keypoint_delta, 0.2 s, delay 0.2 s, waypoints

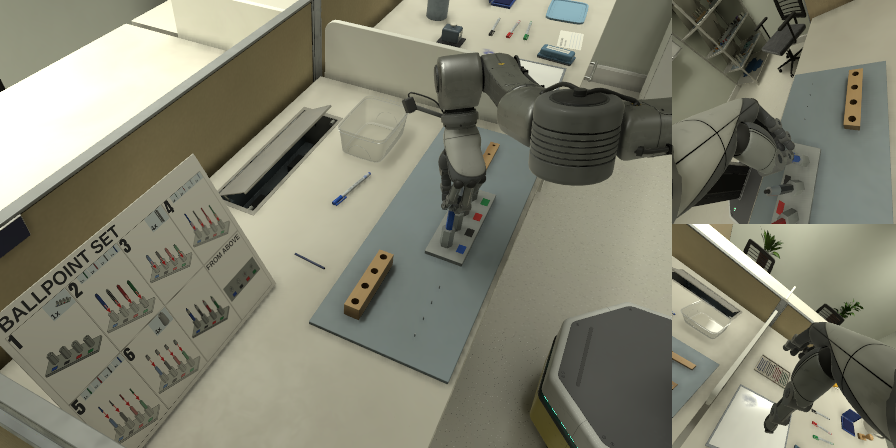R 478 447 1379, 0 100 0, -89 0 46, 104, tips 9 -10 133, 25 112 135, 7 113 135, -11 113 131. L 220 725 832, -4 99 15, -26 -16 95, 1, tips 18 -44 132, 25 -58 135, 7 -65 136, -11 -46 60. Base. Camera 865, 0 69 73, 100 -1 0

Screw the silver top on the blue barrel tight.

R500500500500500501500500501 L501469501496499511503503488t499509501i500490500m500497498r500501506 B500500500
